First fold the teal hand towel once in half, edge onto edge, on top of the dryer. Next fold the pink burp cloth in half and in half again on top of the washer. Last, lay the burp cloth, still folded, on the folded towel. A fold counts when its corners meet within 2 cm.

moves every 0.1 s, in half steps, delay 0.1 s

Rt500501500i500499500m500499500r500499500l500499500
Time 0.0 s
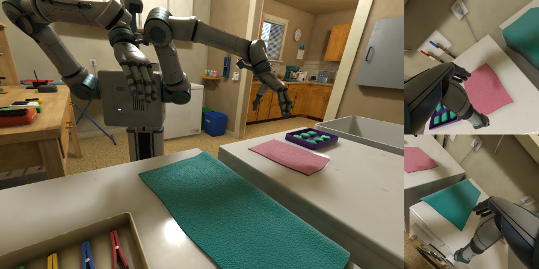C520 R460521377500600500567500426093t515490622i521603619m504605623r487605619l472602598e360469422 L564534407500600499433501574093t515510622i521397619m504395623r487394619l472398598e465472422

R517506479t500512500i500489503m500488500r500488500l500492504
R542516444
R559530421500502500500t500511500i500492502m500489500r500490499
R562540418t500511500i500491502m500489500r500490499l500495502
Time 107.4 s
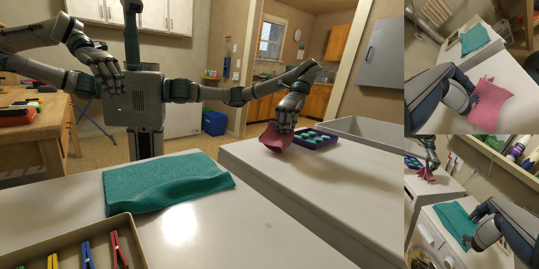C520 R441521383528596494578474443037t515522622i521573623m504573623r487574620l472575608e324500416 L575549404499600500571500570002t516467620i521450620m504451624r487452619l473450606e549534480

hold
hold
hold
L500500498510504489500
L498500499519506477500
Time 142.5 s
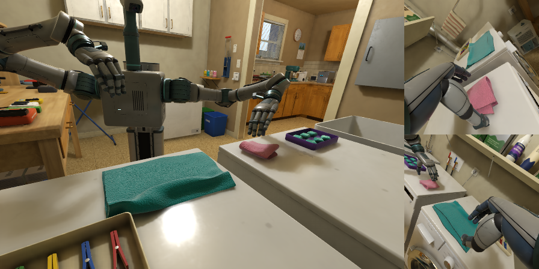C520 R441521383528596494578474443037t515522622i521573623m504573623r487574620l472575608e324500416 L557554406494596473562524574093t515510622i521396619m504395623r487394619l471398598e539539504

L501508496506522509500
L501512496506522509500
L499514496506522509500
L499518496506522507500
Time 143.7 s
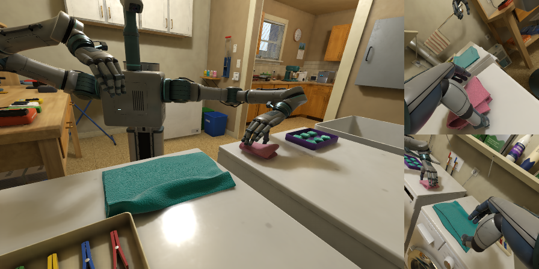C520 R441521383528596494578474443037t515522622i521573623m504573623r487574620l472575608e324500416 L555562404477596486582527551093t515510622i521396619m504395623r487394619l471398598e546535491

L485502491
L487500491
L488500493502498500500
hold
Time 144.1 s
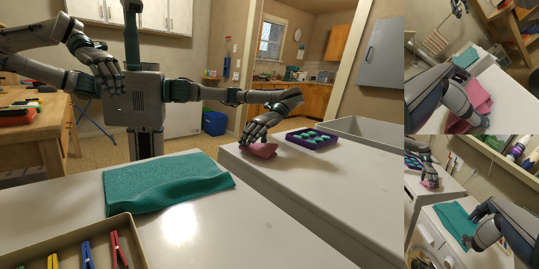C520 R441521383528596494578474443037t515522622i521573623m504573623r487574620l472575608e324500416 L552563402478596486582527550093t515511622i521396619m504395623r487394619l471398598e546535491

L498500500500500500500
hold
hold
Li501488495m500485496r499488494l498493496
Li502489495m500483494l497493496
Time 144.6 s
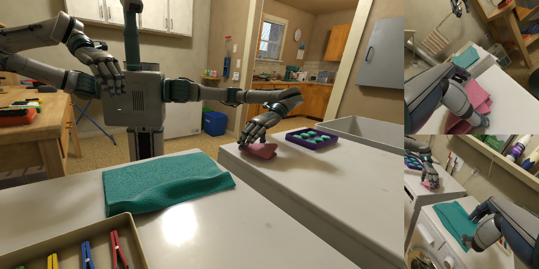C520 R441521383528596494578474443037t515522622i521573623m504573623r487574620l472575608e324500416 L551563402478597486582526551093t515511622i521396619m504395623r487394619l471398598e546535491

Li502490495m500485495r499488494l497493495
Li501491495m500493497r499494497
hold
hold
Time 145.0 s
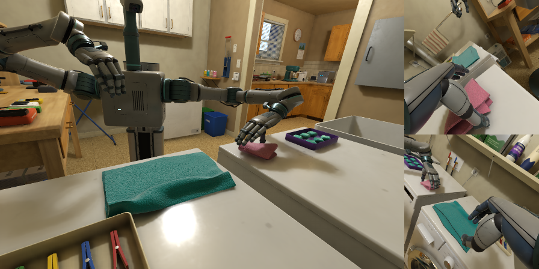C520 R441521383528596494578474443037t515522622i521573623m504573623r487574620l472575608e324500416 L551563402478597486582526551093t515511622i523384613m504378618r486381613l468391593e546535491

hold
hold
hold
Lr500499499
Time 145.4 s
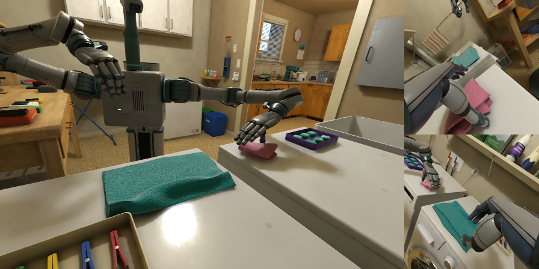C520 R441521383528596494578474443037t515522622i521573623m504573623r487574620l472575608e324500416 L551563402478597486582526551093t515510622i523379610m504377617r486380612l468390593e546535491

L501502498500500498500
L501504496504496493500r500501500
L500508494507490488500r500501500
L499508494509488485500
L499510494509490485500
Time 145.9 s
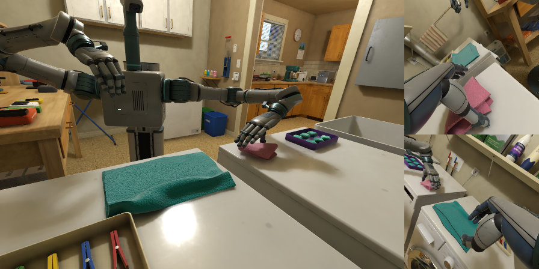C520 R441521383528596494578474443037t515522622i521573623m504573623r487574620l472575608e324500416 L552564401483598489581521554093t515510622i523379610m504377617r486380612l468390593e546535491

L500510494509490485500
L500508494509490487500
L501506498504494493500
hold
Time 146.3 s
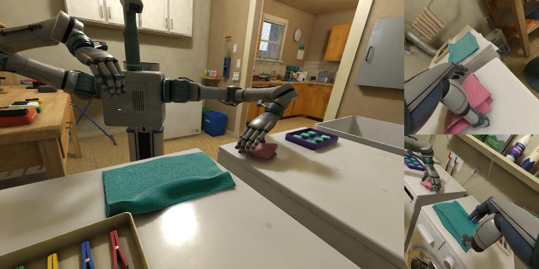C520 R441521383528596494578474443037t515522622i521573623m504573623r487574620l472575608e324500416 L552566400494600495578508562093t515510622i523379610m504377617r486380612l468390593e545534492

L500500500
hold
Li499509505m500511504r501507504
Li499510506m500517506r501516507
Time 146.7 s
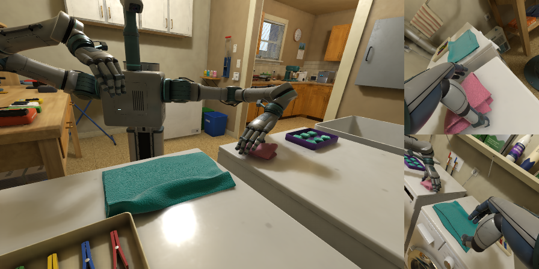C520 R441521383528596494578474443037t515522622i521573623m504573623r487574620l472575608e324500416 L552566400495600495578507562093t515510622i523379610m504377617r486380612l468390593e545534492

Li499515507m500517505r500516507
Li499516506m500517504r500517506
Li499516505m500518502r500513503
Li499516504m500518501
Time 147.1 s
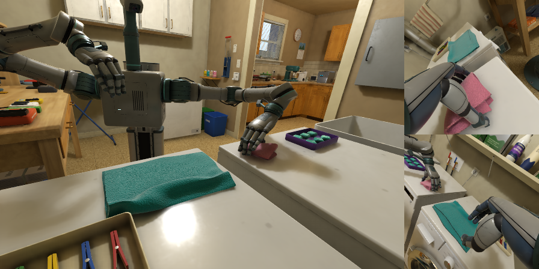C520 R441521383528596494578474443037t515522622i521573623m504573623r487574620l472575608e324500416 L552566400495600495578507562093t515510622i522395618m504396623r486397619l468390593e545534492

Li500514503m500514500r501506500
Li500514502m500511499r501506500
Li500512501m500507498r501506500
Lr500506499
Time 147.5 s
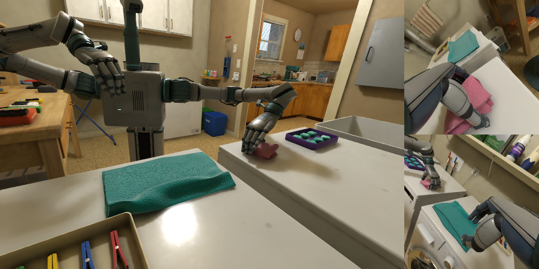C520 R441521383528596494578474443037t515522622i521573623m504573623r487574620l472575608e324500416 L552566400495600495578507562080t515511622i521415623m504417624r487409621l468390593e545534492

Lm500502499r500505499
Lr500504499
Lr500503499
L500500500501500498500t500492500i500505500m500505500r500505500l504513508
L497496497510498489500t500487500r500511500l504517510
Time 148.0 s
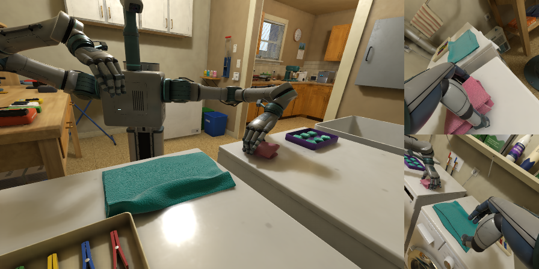C520 R441521383528596494578474443037t515522622i521573623m504573623r487574620l472575608e324500416 L552566400495600495578507562076t515511622i521421623m504420623r487416620l468390593e545534492

L494492493516498482500t500488500i500505500m500505500r500505500
L494490491519498477500t500488500m500504500r500505500
L494490491518498475500t500488500r500503500l500506503
L494490491518498475500t500488500l500507503
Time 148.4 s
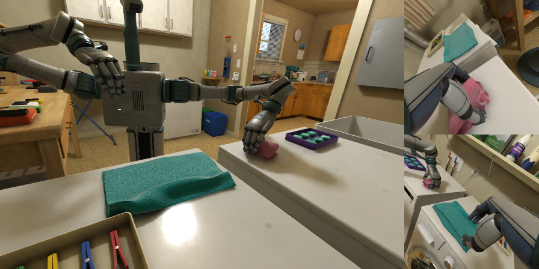C520 R441521383528596494578474443037t515522622i521573623m504573623r487574620l472575608e324500416 L551565399506600506577492563057t515497622i521426623m504425623r487423620l472407603e547531489

L492490492519498477500t500487500l500508503
L494490491519498477500t500496500r500504500l500512503
L494492491517498479500t501484497i499510499m500506499r500507500l500518503
L496494493513498484500t502471491i499519496m500511497
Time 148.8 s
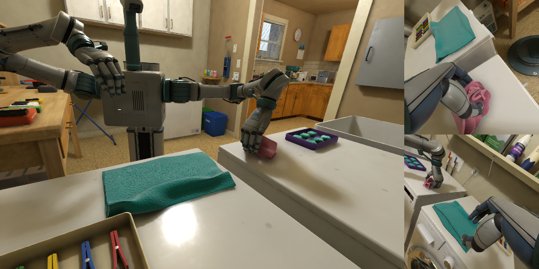C520 R441521383528596494578474443037t515522622i521573623m504573623r487574620l472575608e324500416 L551563398524595520572469562042t516483622i521426623m504427623r487427620l472416606e549529482

L499498496508498490500t504462485i499524494m500514496r500505500l501511501
L500498498505500495500t502475490m500512497r500507500l501508500
L500498498503500495500t501489497i500511498m500507500r500507500l500508500
L500498498505498495500t500496499i500508499m500505500r500507500l500507500
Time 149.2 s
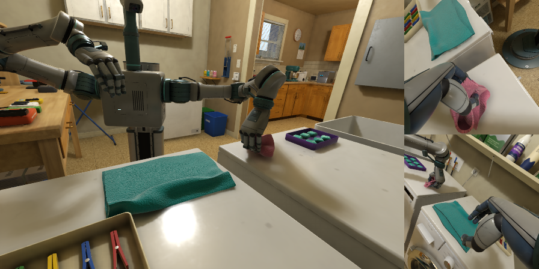C520 R441521383528596494578474443037t515522622i521573623m504573623r487574620l472575608e324500416 L550562397531591527569459560012t517465618i520438621m504437621r487434620l473433608e550528478

L499500496505500495500t499499500i500507499m500504500r500506500l500506500
L499500496505500495500t499500501i500506499m500505500r500506499l500505500
L501498498505500495500t499500501i500505499m500504500
L500498498505498495500t499500501i501504500l500502500
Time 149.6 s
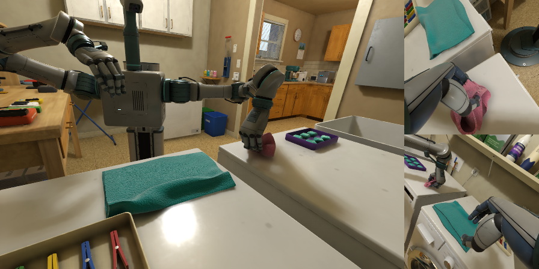C520 R441521383528596494578474443037t515522622i521573623m504573623r487574620l472575608e324500416 L550561396534589530567455559015t517469620i520439622m504439622r487441620l473440608e550528475

L500500498503498495500t499499500r500503500l500502500
L501504498498500500500t499499500
L504506501494500508500r500503500l500502500
L505508503490500511500m501503500l500502500
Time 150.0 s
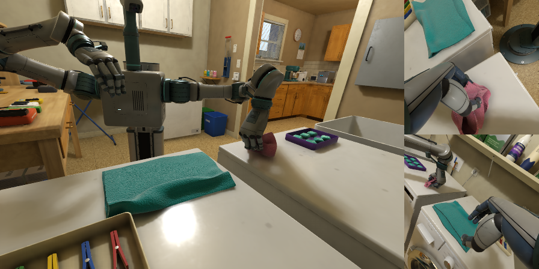C520 R441521383528596494578474443037t515522622i521573623m504573623r487574620l472575608e324500416 L551561396536587532565452558018t517473622i521440622m504441623r487445620l472444607e550528474

L505508503489500513500
L505510503489500513500
L505510503490500511500r500501500l500501500
L505508503490500511500t499497500r500502500
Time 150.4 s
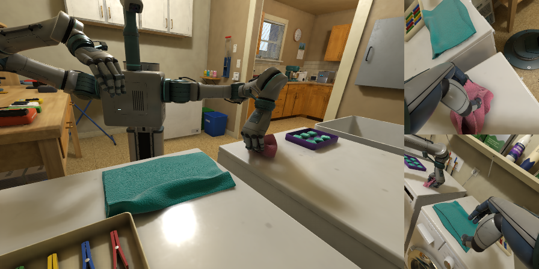C520 R441521383528596494578474443037t515522622i521573623m504573623r487574620l472575608e324500416 L551563396528593525569462562018t517474622i521441622m504442623r487447619l472446607e550528478

L504508501490500511500
L504508501
L502506501499500502500
Lm500502500l500501500
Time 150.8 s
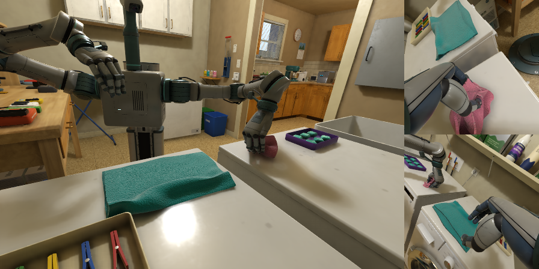C520 R441521383528596494578474443037t515522622i521573623m504573623r487574620l472575608e324500416 L552565396523595519571470564018t516475622i521441622m504442623r487448620l472446607e549529482

L500502500i500502499
hold
hold
hold
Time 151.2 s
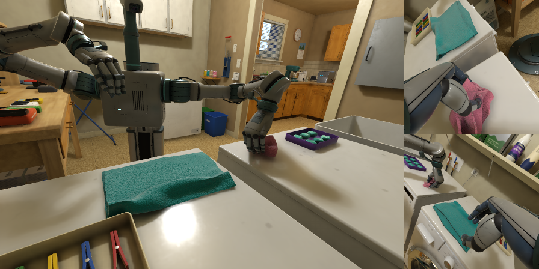C520 R441521383528596494578474443037t515522622i521573623m504573623r487574620l472575608e324500416 L552565396522596519571471564018t516475622i521441622m504443624r487448620l473447607e549529482

Li500493501m500492499r501493500l500493501
Li499490501r502493500l499490501
Li499483502m500492500r502493500l499489501
Li499483501m500491500r501492500l500489500
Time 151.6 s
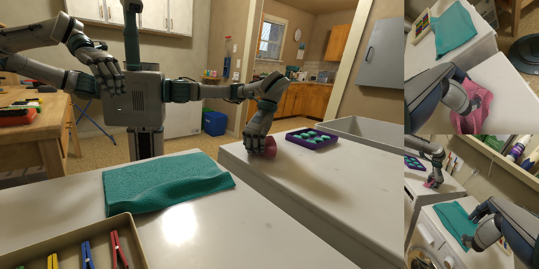C520 R441521383528596494578474443037t515522622i521573623m504573623r487574620l472575608e324500416 L552565396522596519571470564024t516473622i521433623m504435623r488442620l472440608e549529482

Li500483500m500490500r500491500l501489500
L500502500i500484499m500490500r500490501l502489499
Li500485499m500488500r499488501l502489499
Li501483498m500488500r499488500l501489498
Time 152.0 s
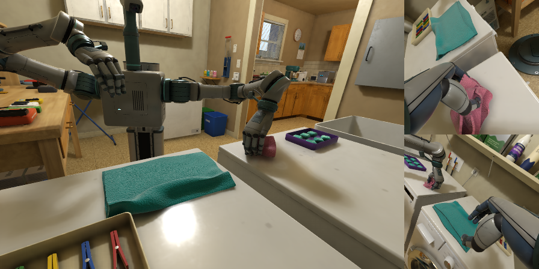C520 R441521384528596494578474443037t515522622i521573623m504573623r487574620l472575608e324500416 L552564396522596519571471564035t516472622i521420624m504424623r489431621l473426608e549529482

Li501484498m500489500r499489500l500490498
Li501485497m500487499r499489499l498490498
Li501486497m499487499r500489499l498492498
Lm499486499
